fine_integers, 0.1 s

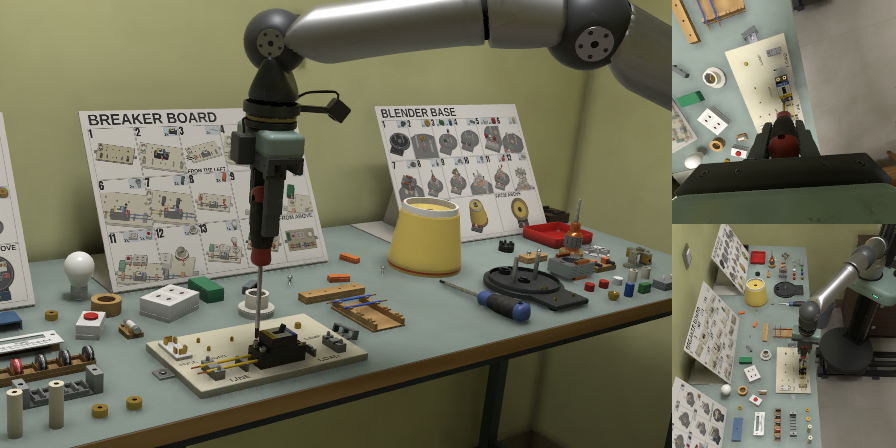R 742 83 204, 0 0 -100, -50 86 0, 32. Camera 601 1122 500, 5 -96 -27, -99 -7 9
74249,8286,20377,-8178,30332,-19,3217

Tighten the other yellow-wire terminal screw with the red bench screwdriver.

74321,8214,20387,-8844,30164,42,46
